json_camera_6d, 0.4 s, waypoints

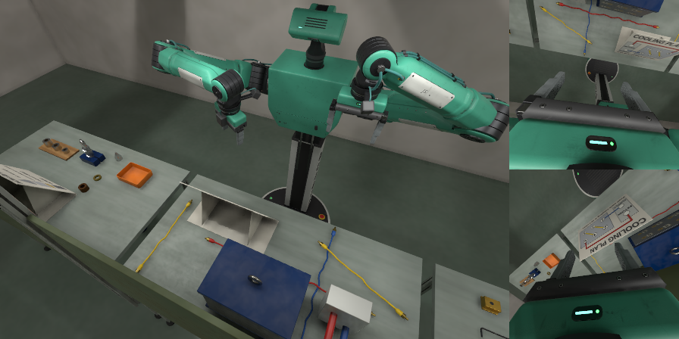R -78 -125 906, -1 53 85, 62 67 -41, 78. L 267 -103 719, 2 67 75, -90 -31 30, 110. Base. Camera 1138, -2 -67 -74
{"right": {"position": [-0.078, -0.125, 0.906], "rotation": [0.783, -0.520, 0.341, 0.621, 0.667, -0.411], "gripper": 0.078}, "left": {"position": [0.267, -0.103, 0.719], "rotation": [-0.427, 0.680, -0.596, -0.904, -0.307, 0.297], "gripper": 0.110}, "base": [0.000, 0.000, 0.000]}

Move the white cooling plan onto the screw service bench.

{"right": {"position": [-0.118, -0.036, 0.949], "rotation": [0.974, -0.226, -0.017, 0.201, 0.895, -0.397], "gripper": 0.070}, "left": {"position": [0.267, -0.102, 0.719], "rotation": [-0.427, 0.680, -0.596, -0.904, -0.307, 0.298], "gripper": 0.110}, "base": [0.000, 0.000, 0.000]}
